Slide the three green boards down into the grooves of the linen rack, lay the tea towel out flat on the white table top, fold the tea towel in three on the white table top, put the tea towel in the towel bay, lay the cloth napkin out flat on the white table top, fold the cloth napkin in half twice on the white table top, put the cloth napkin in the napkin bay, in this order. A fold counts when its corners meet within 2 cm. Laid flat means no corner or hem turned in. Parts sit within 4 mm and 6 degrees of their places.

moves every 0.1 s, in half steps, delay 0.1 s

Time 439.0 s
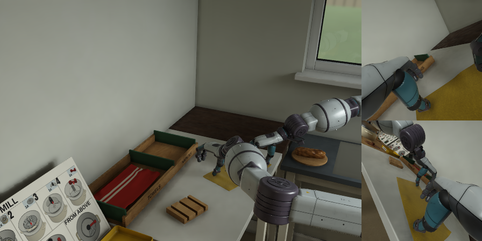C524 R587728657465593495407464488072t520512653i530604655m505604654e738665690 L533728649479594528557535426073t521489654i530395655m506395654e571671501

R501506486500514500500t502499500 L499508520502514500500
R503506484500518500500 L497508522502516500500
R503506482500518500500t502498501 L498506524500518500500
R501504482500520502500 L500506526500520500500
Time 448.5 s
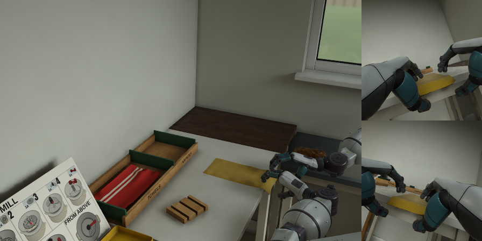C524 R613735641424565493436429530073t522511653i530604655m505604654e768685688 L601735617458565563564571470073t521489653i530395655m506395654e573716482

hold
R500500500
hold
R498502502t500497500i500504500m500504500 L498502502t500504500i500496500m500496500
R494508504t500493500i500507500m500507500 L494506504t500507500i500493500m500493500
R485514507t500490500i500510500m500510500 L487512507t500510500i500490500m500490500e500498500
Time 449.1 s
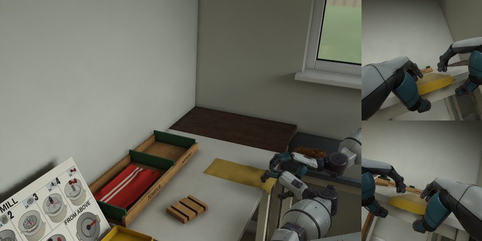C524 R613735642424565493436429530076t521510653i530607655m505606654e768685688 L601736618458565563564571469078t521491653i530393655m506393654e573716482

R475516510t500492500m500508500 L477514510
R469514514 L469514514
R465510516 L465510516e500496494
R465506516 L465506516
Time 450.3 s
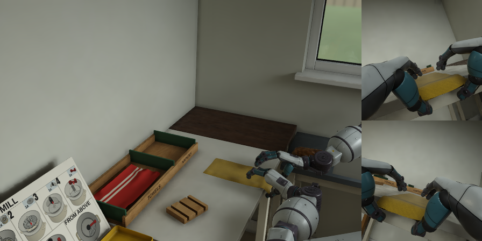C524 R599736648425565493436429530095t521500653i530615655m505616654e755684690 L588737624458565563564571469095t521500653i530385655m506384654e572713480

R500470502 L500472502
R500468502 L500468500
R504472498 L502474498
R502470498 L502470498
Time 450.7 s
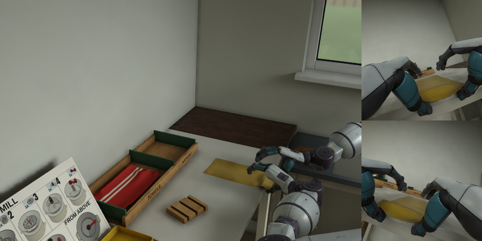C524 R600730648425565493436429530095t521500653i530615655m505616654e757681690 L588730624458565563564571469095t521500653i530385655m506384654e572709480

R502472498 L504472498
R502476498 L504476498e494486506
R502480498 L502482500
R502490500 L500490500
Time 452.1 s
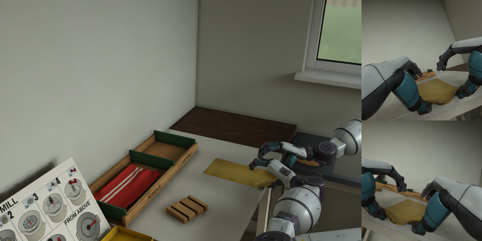C524 R601725647424565493436429530085t521505653i530611655m505611654e760680690 L590725623458565563564571469086t521495653i530389655m506390654e571707481

R504504498t500504500i500496500m500495500 L504506498t500496500i500504500m500505500
R504504498t500504500i500496500m500495500 L506504498t500496500i500504500m500505500
R504504498t500504500i500496500m500495500 L504504498t500496500i500505500m500505500
R504504498t500504500i500496500m500495500 L504504498t500496500i500505500m500505500
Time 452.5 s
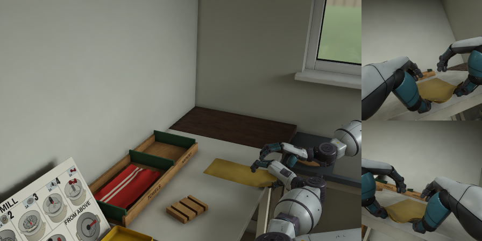C524 R602726646424565493436429530074t522511653i530606655m505604654e760681690 L590726623458565563564571470075t522491653i530394655m506396654e571708481

R504504498t500504500i500495500m500495500 L504504498t500496500i500505500m500505500
R504506498t500504500i500495500m500495500 L506504498t500496500i500505500m500505500e500498504
R504506498t500504500i500495500m500495500 L504506498t500496500i500505500m500505500
R504504498t500504500i500495500m500495500 L504504498t500496500i500505500m500505500
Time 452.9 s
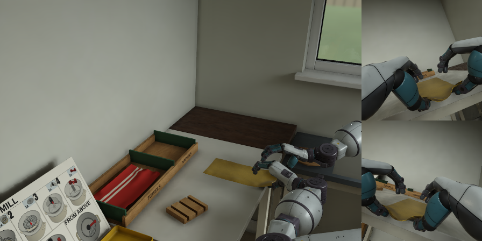C524 R603727646424565493436429530062t522516653i530599655m506597654e761681689 L592727622458565563564571470063t522485653i530401655m506403654e571708482

R504504498t500504500i500495500m500495500 L504504498t500496500i500505500m500505500
R504504498t500504500i500495500m500495500 L504504496t500496500i500505500m500505500
R504506498t500504500i500494500m500495500 L504506496t500496500i500505500m500505500
R504504498t500504500i500494500m500495500 L504504498t500495500i500506500m500505500
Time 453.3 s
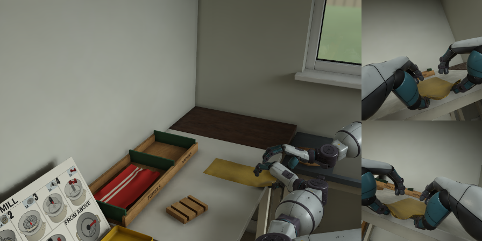C524 R604728646424565493436429530052t522520653i530594655m506591654e761681689 L592728622458565563564571469053t522481653i530407655m506409654e571709481

R504506496t500504500i500494500m500495500 L504506498t500495500i500506500m500505500
R504504498t500504500i500494500m500495500 L504506498t500495500i500506500m500505500
R504506498t500504500i500494500m500495500 L504506498t500495500i500506500m500505500
R504504498t500505500i500494500m500495500 L504504498t500495500i500506500m500505500
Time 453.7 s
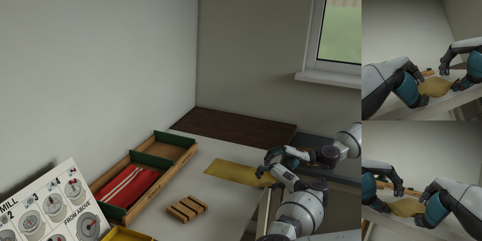C524 R605729645424565493436429530038t522526653i530585655m506584654e762682689 L593729621458565563564571469039t522475653i530415655m506416654e571710481

R504504498t500505500i500494500m500495500 L504504498t500495500i500506500m500505500
R504504498t500505500i500494500m500495500 L504504498t500495500i500506500m500505500
R504504496t500505500i500494500m500495500 L504504498t500495500i500506500m500505500
R504504496t500505500i500494500m500495500 L504504498t500494500i500506500m500505500
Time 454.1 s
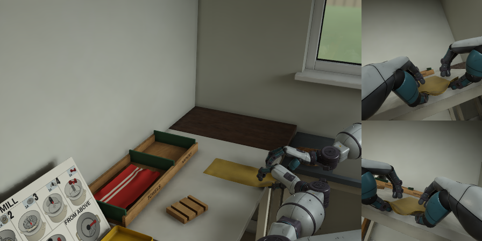C524 R605729645424565493436429530027t522531653i530578655m506578654e762682689 L594730621458565563564571469027t522470653i530422655m506422654e571711482

R504504498t500505500i500494500m500495500 L504504498t500494500i500506500m500505500e500496502
R504506498t500505500i500494500m500495500 L504504498t500494500i500506500m500505500
R504506498t500505500i500493500m500495500 L504504498t499494500i500506500m500505500
R504504498t499505500i500493500m500495500 L504506496t499494500i500507500m500505500
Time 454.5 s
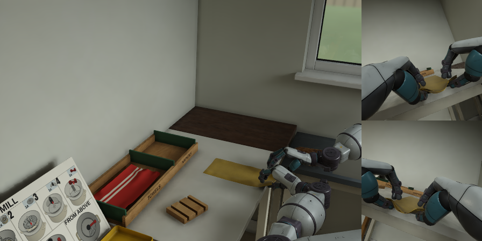C524 R606730644424565493436429530014t522537653i530571655m506572655e763682689 L595731621458565563564571470013t522462654i530429655m506428655e572710482

R502502498t499506500i500493499m500495500 Lt500494500i500507500m500505500
R502502498t500506500i500494499m500495500 Lt500494500i500507499m500505500
Rt500506500i500496499m500494500 Lt500494500m500505500
Rt500506500m500495500 Lt500493500m500506500
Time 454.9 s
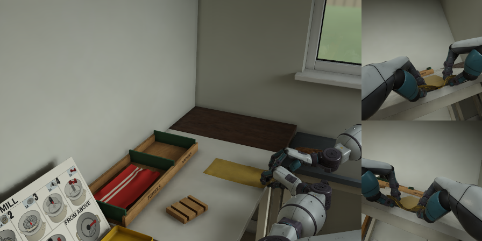C524 R607731644424565493436429530000t521543654i530563655m506565655e763683689 L595731620458565563564571469000t521456654i530437655m506434655e572711482

Rt500508499 Lt501493498i500505498m500502499
Rt500507498i500496498 Lt501486496i500509497m500505497
Rt501512496i499492497m501495497 Lt502481493i499513495m500507496
Rt502517495i499488496m501493497 Lt502480493
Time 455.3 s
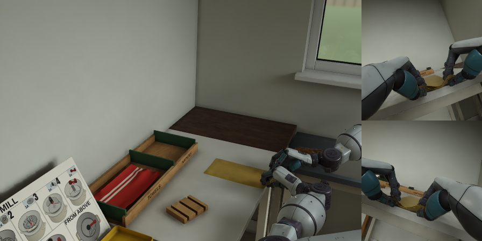C524 R607731644424565493436429530000t521544654i530563655m505563656e763683689 L595731620458565563564571469000t521455654i530436655m506436656e572711482

Rt502518494i499487495 Lt502480494
Rm500494497 Lm501507497
hold
hold
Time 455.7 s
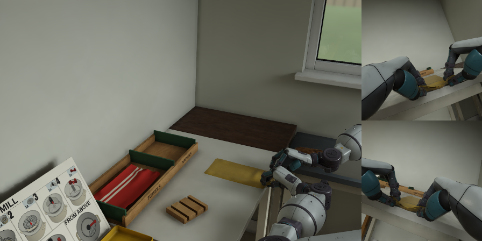C524 R607731644424565493436429530000t521544654i530561654m505559654e763683689 L595731620458565563564571469000t521455654i530436655m505436656e572711482

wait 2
R502496500498500498500 L504496498498500498500
R504490498496500494500 L506492496498500494500
R508482497495500488500 L510482497495498490500
R512476497493500485500 L510476495493498485500
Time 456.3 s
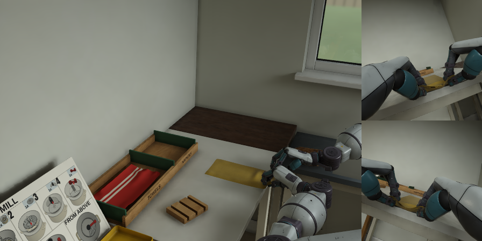C524 R608730644426567492434432531000t521544654i530561654m506559654e764682689 L596731620460567563566569469000t521455654i530436655m505436655e572711482

R514472495491500483500 L512470495491500483500e494472506
R514470495491500481500 L513472493491500481500
R512468495491500481500 L513468493491500481500
R510468497491500481500 L511468493491500481500e496470504
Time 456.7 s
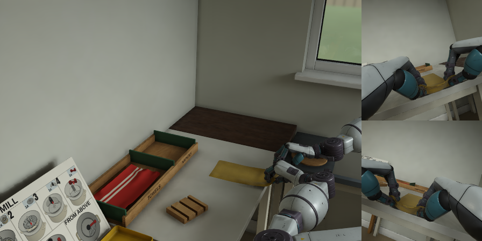C524 R611724643436576487426443535000t521544654i530561654m506558653e768677688 L600725619469575558574557465000t521454654i530436655m506439654e570705483

R510468497491500481500 L508468495491500481500
R510466497491500481500 L508466495489500481500
R508468497491500481500 L506466494489500481500
R506466498491500481500 L506464496491500481500e496468504
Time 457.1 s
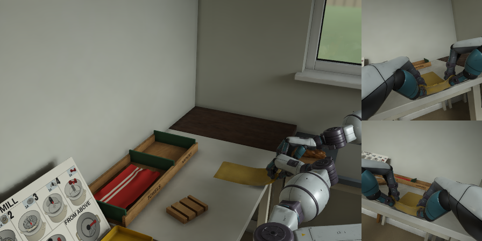C524 R613719642445581483420454538000t521544654i530561654m506558653e769674687 L602719617478582553580546462000t521454654i530436655m506439654e570701483

R502466498491500479500 L502466498491500481500
R498464500491500479500 L498464502491500483500
R488462505491500481500 L488464505489500483500
R477462510491500481500 L477462510491500481500
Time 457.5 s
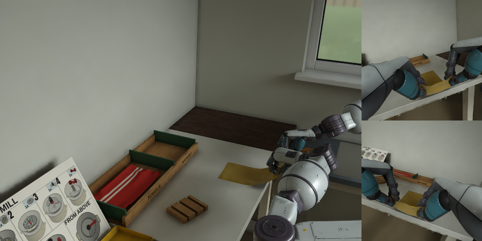C524 R614712641456587478415467540000t521544654i530561654m506558653e768667687 L602712617489587548585534460000t521454654i530436655m506439654e569695484

R467464516491500481500 L465462516491500481500e498470500
R461468517491500481500 L459470519491500481500
R458478521491500481500 L457476519491500481500
R458486521491500481500 L459486519491500481500
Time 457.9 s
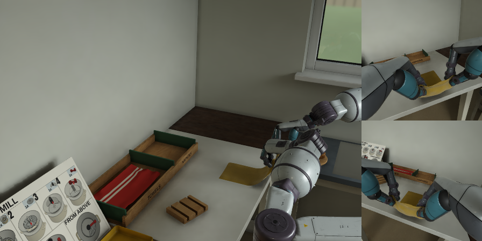C524 R608705644467590472411481542000t521544654i531561654m506558653e759656687 L596706620500590543589519458000t521454654i530436655m506439654e569690485

R456494523491500481500 L456492521491500481500e500490506
R454496523491500481500 L454494523493500482500
R452498525491500481500 L452496523493500483500
R452498523493500483500 L454500523491500483500
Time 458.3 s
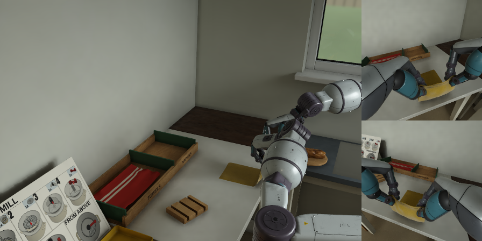C524 R598704649482592465409498542000t521544654i531561654m506558653e744645685 L586704624514592537590503457000t521454654i530436655m506439654e569688487

R456502521493502483500 L456502521491500483500
R461508519491502481500 L459506519491500481500e501496516
R463514520491500481500 L461516517491500481500
R461520517491500483500 L463522518493500483500
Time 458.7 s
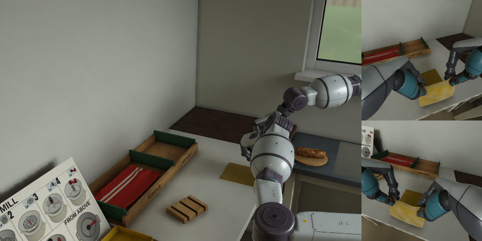C524 R591705652492592461410510542000t521544654i531561654m506558653e734642684 L579705628525592531590490457000t521454654i530436655m506439654e569688490

R463528518491500483500 L463528520493498483500
R463532518491500481500 L463530520491498481500
R463532520493500482500 L463532520491500481500
R462532522493500483500 L461532519491500483500
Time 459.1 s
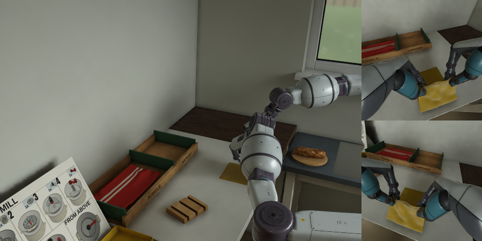C524 R584710655504589455412524541000t521544654i531561654m506558653e721642683 L572711631537589526588476459000t521454654i530436655m506439654e570690495

R462536522493502483500 L461534519493500483500
R462538522491502483500 L462536522493500483500e506508530
R465534518493500483500 L465538520493500485500
R469530516495500486500 L469532516493498487500
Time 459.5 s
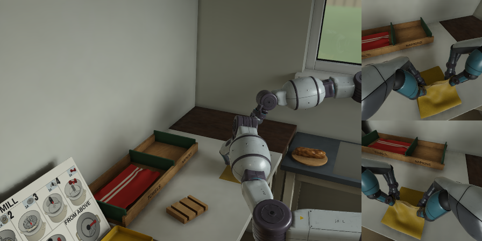C524 R577717659514585450416537540000t521544654i531561654m506558653e707644681 L565718635548585521584463460000t521454654i530436655m506439654e571693501

R477522512497500490500 L477524510495498490500
R485516509496500494500 L485514507
R494508504 L494506504498500498500
L498502502500500500500
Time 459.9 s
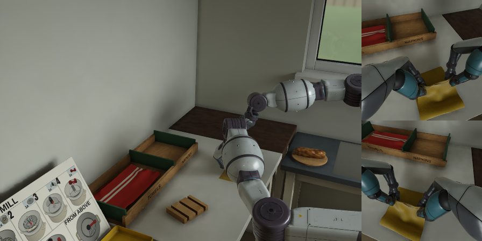C524 R572721662520582447419544538000t521544654i531561654m506558653e698647679 L561722637553583518581457461000t521454654i530436655m506439654e572694506

R500500500
hold
hold
hold
hold
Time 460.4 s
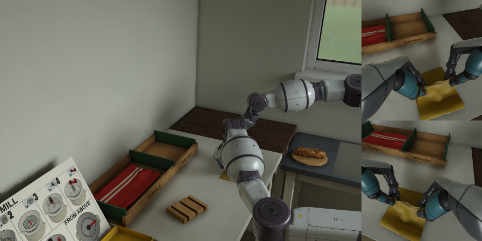C524 R572722662520583447419544538000t521544654i531561654m506558653e697648679 L561722637553583518581457461000t521454654i530436655m506439654e572695506

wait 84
R496502502 L496504500
R490506503 L492506501
R484512503500498498500 L488512503498498498500
R480516505500496498500 L484516503498496498500
R476518504498496498500 L480520503498496498500
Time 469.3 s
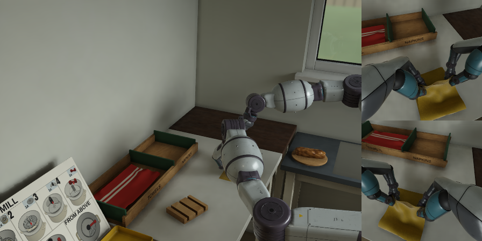C524 R571723662521583448419544538000t521544654i531561654m506558653e695648678 L559723637553583518581456462000t521454654i530436655m506439654e572695506

R474518504498498498500 L478518505500496498500
R476514504498498498500 L482516505500498498500
R480514505500498498500 L484514503500498498500
R484510503 L488510503
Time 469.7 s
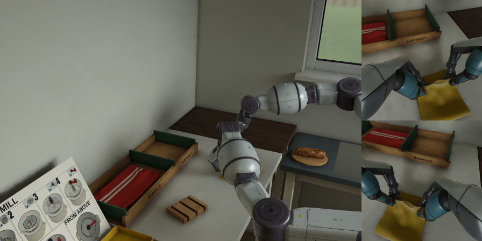C524 R566726663523582447419546535000t521544654i531561654m506558653e688651676 L555727638554582519581454464000t521454654i530436655m506439654e573696508

R490506503500500498500 L490506501
L496502500498500500500
R498502500 L500500500
L500498502500500500500
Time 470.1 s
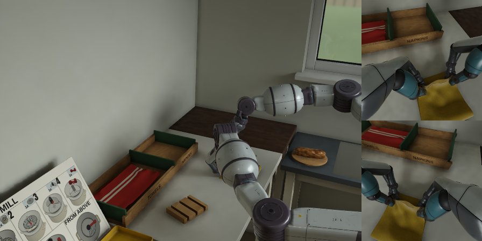C524 R564728663525581447419547535000t521544654i531561654m506558653e685653675 L553728638555582519581453465000t521454654i530436655m506439654e573697509

L500500500
hold
hold
hold
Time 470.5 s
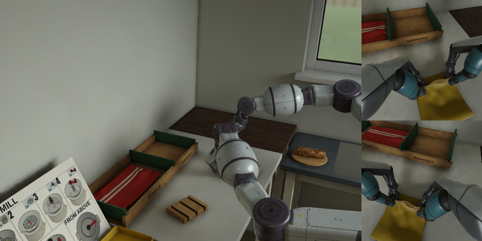C524 R563728663525581447419547535000t521544654i531561654m506558653e685653675 L553728638555581519581453465000t521454654i530436655m506439654e573697509

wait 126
R496502504 L496502502
R490502505 L492502503
R488502505 L492502503
R490502505 L494502502
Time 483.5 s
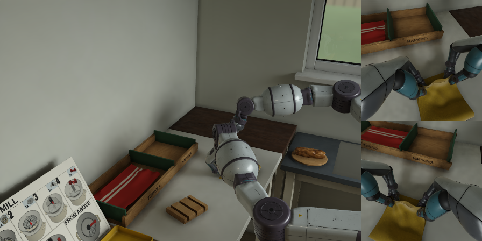C524 R562728664525581447419547535000t521544654i531561655m506558653e684653674 L552728639555582519581453465000t521454654i530436655m506439654e573697509

hold
hold
hold
hold
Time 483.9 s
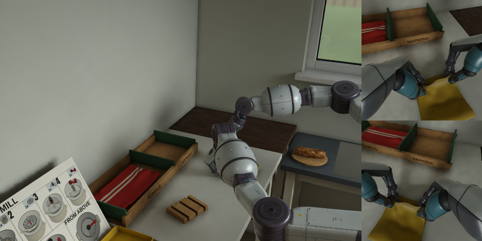C524 R561728665525581447419547535000t521544654i531561655m506558653e683654674 L552729639555582519581453465000t521454654i530436655m506439654e573697510

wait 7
Rt501516495i499492497m501500499 L498500502t501485494i500510496m500501498
R498500502t501505498i499505501m500510501 Lt501497497i500498499m500491500
R496498502500500502500t500492499i499516501m500520502 L496498502500500502500t500510499i500486501m500485501
R494496502502500504500t500488499i500521500m500523502 L496496502502500504500t500515500i499486499m500480501
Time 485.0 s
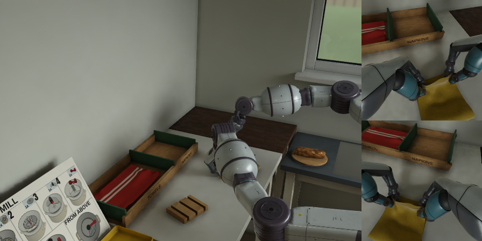C524 R561728665524581447419547535000t521544654i530563655m506565654e682654674 L552729639555582519581454465000t521453653i530434655m506434653e573697510

R494494504504500506500t500487500i500519499m500515500 L494494504504500506500t500515501i500483500
R494494504503500508500t500493500i500510499 L494494504503500508500t500507500i500490499m500491500e497492492
R490498505505500512500 L490498503505500512500i500495500
R487500507507500517500m500501500 L486500505507500517500
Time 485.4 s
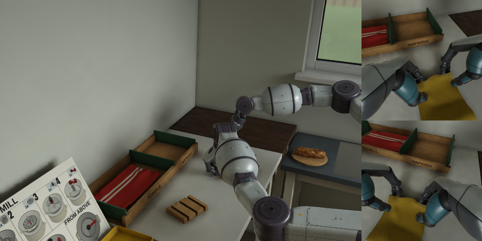C524 R559727665520583449417542536031t521532653i530584655m506583654e683654674 L550728640551584520583458464031t521468653i530416655m506417654e573696509

R481500509509500521500 L481502509509500519500
R477502509509500523500 L479502511511500521500
R475504510509500521500 L475504510511500521500
R473504512509500519500 L471502510509500519500
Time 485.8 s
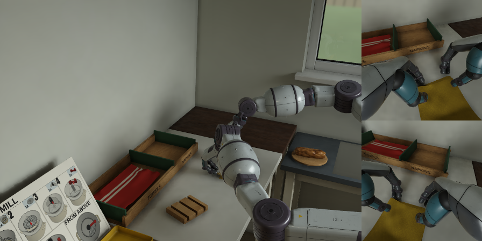C524 R554728668507589454411527538032t521531653i530584655m506584654e687654676 L545728642537589526589474461032t521468653i530416655m506416654e572697506

R473498512507500517500 L471500512507500517500
R473494510507500517500 L473494512507498515500
R477482510505502514500 L477484510507498513500e500488500
R481472509505502510500 L479472509505500510500
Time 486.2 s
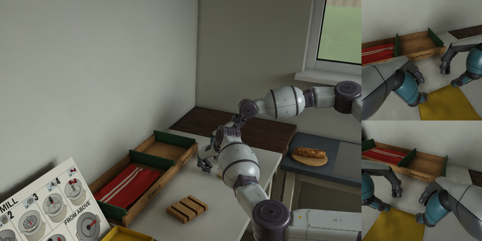C524 R549727670499591459409516538032t521531653i530584655m506584654e687655676 L540728644529591530591484461032t521468653i530416655m506416654e572697506

R488460505503500510500 L486460505505500510500
R494458502503500508500 L494456502503500508500
R498462502504500506500 L498460500502500506500
R500470500502500502500 L502470500
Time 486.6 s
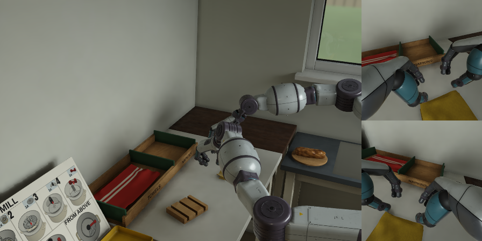C524 R546719671493592461409509539032t521531653i530584655m506584654e688652676 L537720645523592532591491461032t521468653i530416655m506416654e572693506

R500486500 L502486500
R498494500
hold
hold
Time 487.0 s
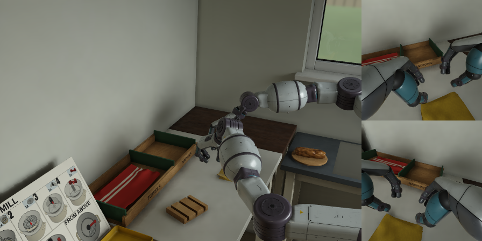C524 R546717671492592461408509539032t521531653i530584655m506584654e689651676 L537717645523592532591491460032t521468653i530416655m506416654e572691506

hold
R504500498502500504500t500497500i500504500m500504500 L502500500502500504500t500503500i500497500m500497500
R510500497503500508500t500493500i500507500m500507500 L506500498505500508500t500507500i500493500m500493500
R518500493505502512500t500490500i500510500m500510500 L512500497507500513500t500510500i500490500m500491500
R525500490507502517500t500489500i500511500m500511500 L518500493509502517500t500511500i500489500m500490500e492504469
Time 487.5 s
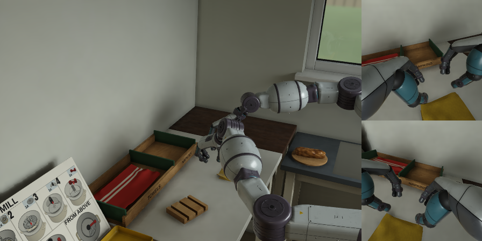C524 R547717671490592462408506539039t521528653i530588655m506588654e691650677 L537717645520592534592494460038t521471653i530413655m505412654e572692505

R531502486509502521500t500489500i500511500m500511500 L525502492509502521500t500511500i500490500m500489500
R533502484510502523500t500490500i500510500m500510500 L527504490511502521500t500511500i500490500m500489500
R535502482510502523500t500493500 L533504490511502521500
R537504482511502521500e550472505 L533506486511502521500
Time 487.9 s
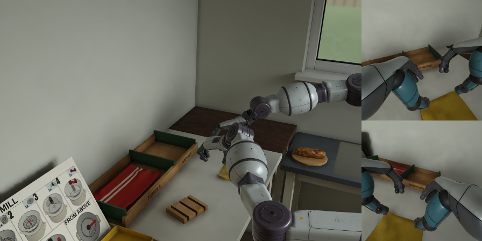C524 R553717668475592469409489541069t521514653i530603655m506603654e704644680 L542717644507591540591511459069t521486653i530397655m505397655e570695497

R537508482509500519500 L535508486509502519500
R537514480507500517500 L535510484509502519500
R538522478507500517500e556554530 L539518483509502519500
R542526479509502521500 L543524481509502519500e500526468
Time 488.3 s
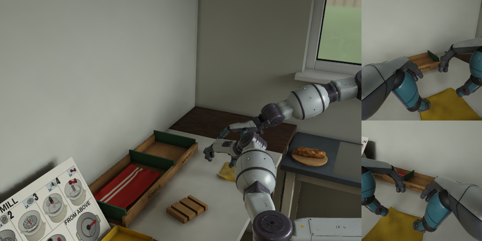C524 R559718665464590474412476540073t521512653i530605655m506605654e711642681 L547718641496589545588525460073t521488653i530396655m505395654e570698492

R539528485507502518500 L539530481507502515500
R531522488 L531524486503502508500
R519524491 L519528487
R509522493 L511524493500500500500
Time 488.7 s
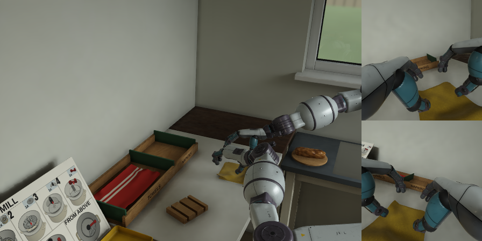C524 R567723662454586479416464540073t521511653i530605655m506605654e723659688 L555723638487586549584536460073t521488653i530396655m505395654e570703486

R506522496500500500500 L506522496
R504518498 L506516498
R504512500 L506512498
R502508498 L504508498
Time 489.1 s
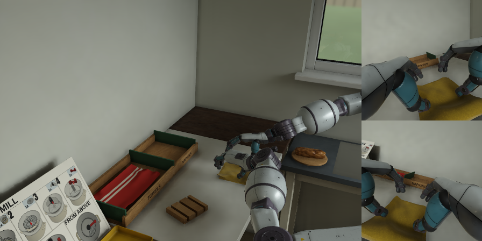C524 R568727661453586479416464540073t521511653i530605655m506605654e724663689 L557728637486586550584536460073t521488653i530396655m505395654e571707485

R504504496 L504504498
R508502497 L506502498e498494498
R514500495 L514500495
R521500491 L521498491
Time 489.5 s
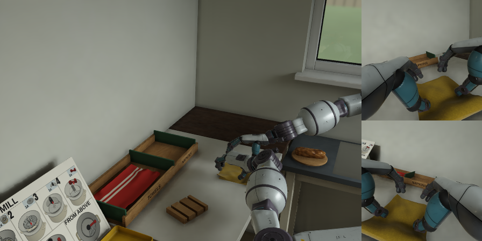C524 R569728660454586479416464540073t521512653i530605655m506605654e725663689 L558728636487586550584536460073t521488653i530396655m505395654e571707485

R527500488 L527500486
R533500484 L531500484
R537500482 L533500482e501500490
R537500482 L535500482
